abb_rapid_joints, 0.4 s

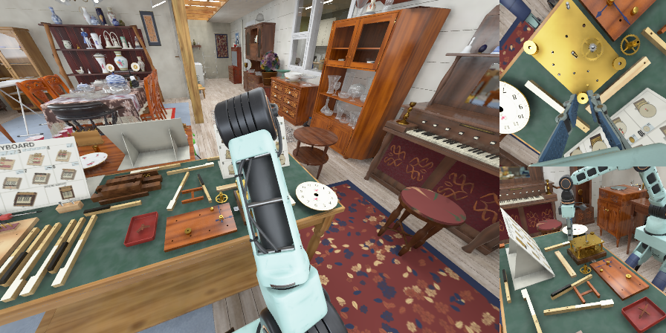R joints -5 37 -35 81 22 70 0, 560 -169 124, 0 0 -100, 54 84 0, 23. Torso joints 229. Base. Camera 2 103 602, 76 -30 -58, -37 -93 0
MoveAbsJ [-5.1,36.5,-35.2,80.8,21.5,69.6,0.3], vmax, fine, tool0;
g_MoveTo 23.2;
Set_torso [229.5];
Set_base [0.0,0.0,0.0];

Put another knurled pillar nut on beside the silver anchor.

MoveAbsJ [-6.8,37.1,-38.0,81.1,23.3,69.9,13.3], vmax, fine, tool0;
g_MoveTo 14.2;
Set_base [-0.2,0.0,0.0];
